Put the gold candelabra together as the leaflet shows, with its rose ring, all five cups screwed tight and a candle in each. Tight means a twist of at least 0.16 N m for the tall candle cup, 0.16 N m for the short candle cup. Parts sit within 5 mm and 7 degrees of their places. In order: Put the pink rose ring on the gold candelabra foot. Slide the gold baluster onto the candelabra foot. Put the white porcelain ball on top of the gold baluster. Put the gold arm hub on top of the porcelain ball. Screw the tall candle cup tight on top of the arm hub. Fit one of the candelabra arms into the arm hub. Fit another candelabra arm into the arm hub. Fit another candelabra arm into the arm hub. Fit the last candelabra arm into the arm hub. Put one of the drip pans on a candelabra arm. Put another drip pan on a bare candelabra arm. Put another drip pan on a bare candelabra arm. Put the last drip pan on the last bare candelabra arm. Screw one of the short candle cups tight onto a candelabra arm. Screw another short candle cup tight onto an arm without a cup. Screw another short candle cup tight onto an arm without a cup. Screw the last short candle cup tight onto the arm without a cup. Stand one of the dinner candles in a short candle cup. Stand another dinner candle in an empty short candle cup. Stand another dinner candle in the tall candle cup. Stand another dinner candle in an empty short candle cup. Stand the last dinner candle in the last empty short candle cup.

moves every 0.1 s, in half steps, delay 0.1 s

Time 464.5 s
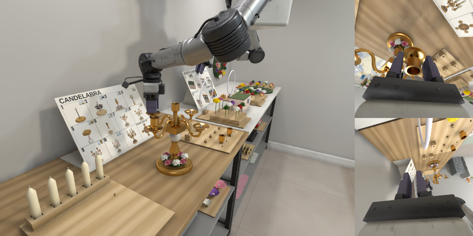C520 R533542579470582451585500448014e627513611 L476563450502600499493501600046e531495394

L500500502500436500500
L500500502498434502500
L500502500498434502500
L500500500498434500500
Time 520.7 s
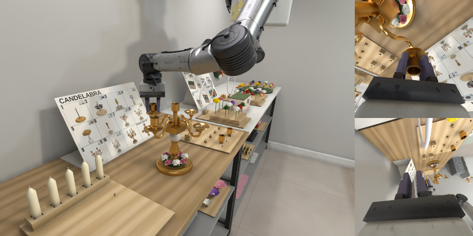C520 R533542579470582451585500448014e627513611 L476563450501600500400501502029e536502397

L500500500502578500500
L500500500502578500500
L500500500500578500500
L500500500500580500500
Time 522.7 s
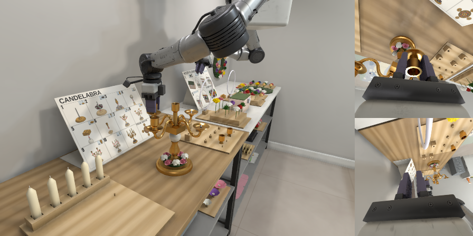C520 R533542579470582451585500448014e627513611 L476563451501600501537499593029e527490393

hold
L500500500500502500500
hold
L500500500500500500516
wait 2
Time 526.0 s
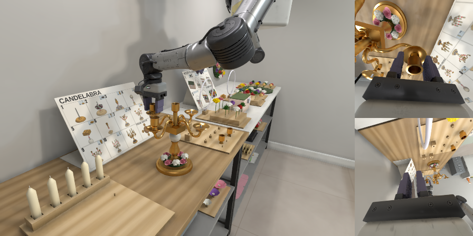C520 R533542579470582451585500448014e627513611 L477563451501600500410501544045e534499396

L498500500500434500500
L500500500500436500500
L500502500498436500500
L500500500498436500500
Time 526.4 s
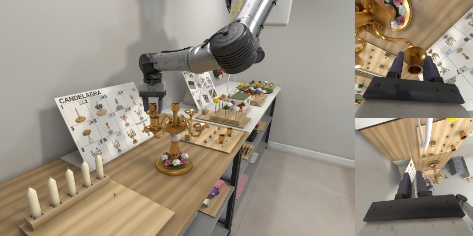C520 R533542579470582451585500448014e627513611 L477563451501600501400501499045e536502397

L500500500498434500500
L500500500500434500500
L500502500500434500500
L498500500498434500500
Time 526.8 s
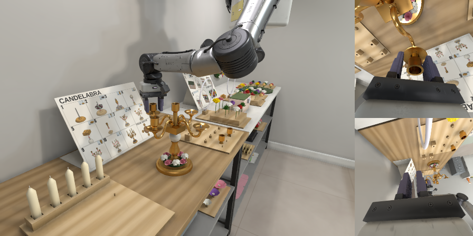C520 R533542579470582451585500448014e627513611 L477563451501600501411501454045e539506399

L500500500498436500500
L500500500498436500500
L502500500500434500500
L500500500500444500500
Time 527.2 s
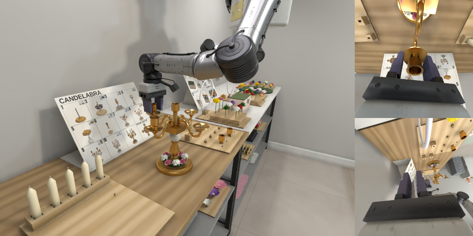C520 R533542579470582451585500448014e627513611 L477563450502600500441501419045e542509402

L500500500500468500500
hold
hold
hold
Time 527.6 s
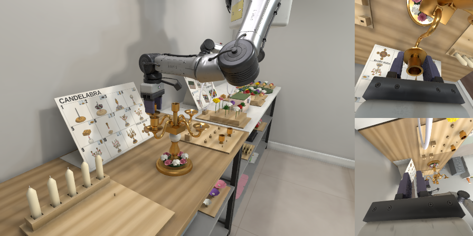C520 R533542579470582451585500448014e627513611 L477563450501600500458501409045e542511403

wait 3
L500500500500500500496
hold
hold
L500500500500500500496
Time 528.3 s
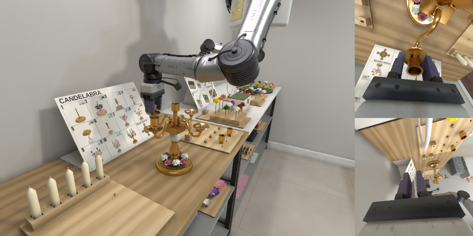C520 R533542579470582451585500448014e627513611 L477563450501600500458501409041e542511403

L500500500500500500496
L500500500500500500496
L500500500500500500496
L500500500500500500496
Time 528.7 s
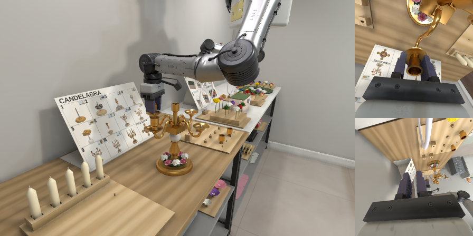C520 R533542579470582451585500448014e627513611 L477563450501600500458501409033e542511403

L500500500500500500496
L500500500500500500496
hold
L500500500500500500496
L500500500500500500496
hold
L500500502500500500505
hold
hold
L500500500
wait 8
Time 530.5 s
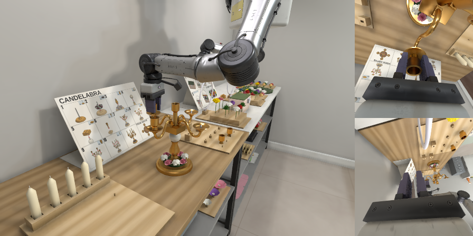C520 R533542579470582451585500448014e627513611 L477563450501600500458501409029e542511403

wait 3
L500500500500514500500
L500500500500544500500
L498500500500572502500
L498500498500576502500
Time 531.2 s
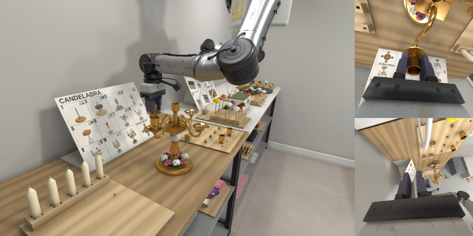C520 R533542579470582451585500448014e627513611 L477563451501600500437501423030e541509401

L500500498500472500505
hold
L506502503500464498505
L502500500
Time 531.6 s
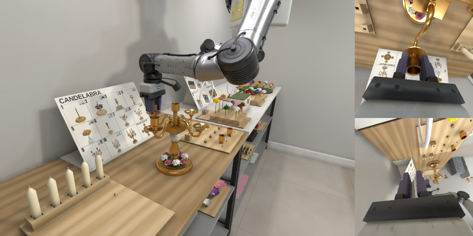C520 R533542579470582451585500448014e627513611 L477563451501600500446501416030e542509402

hold
L500500500500500500515
hold
hold
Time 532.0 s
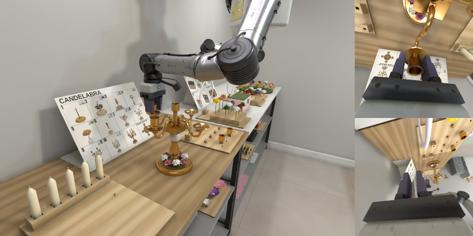C520 R533542579470582451585500448014e627513611 L477563451501600500447501415045e542510402

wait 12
L500500500500498500500
hold
L500500500500498500500
hold
hold
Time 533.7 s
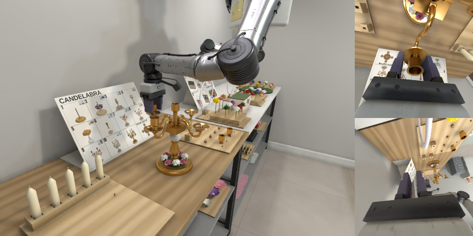C520 R533542579470582451585500448014e627513611 L477563451501600500448501415045e542510402

hold
L500500498
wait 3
L500500500500500500496
hold
hold
L500500500500500500496
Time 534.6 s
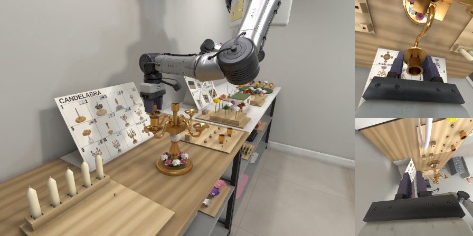C520 R533542579470582451585500448014e627513611 L477563450501600500448501415041e542510402

hold
L500500500500500500496
hold
L500500500500500500496
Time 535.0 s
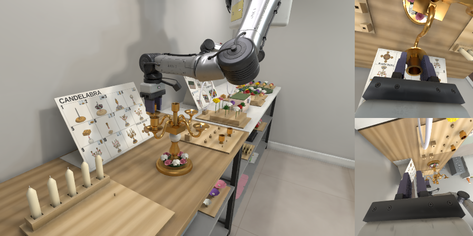C520 R533542579470582451585500448014e627513611 L477563450501600500448501415033e542510402

hold
L500500500500500500496
hold
L500500500500500500496
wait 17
L500500500500504500500
L500500500500514500500
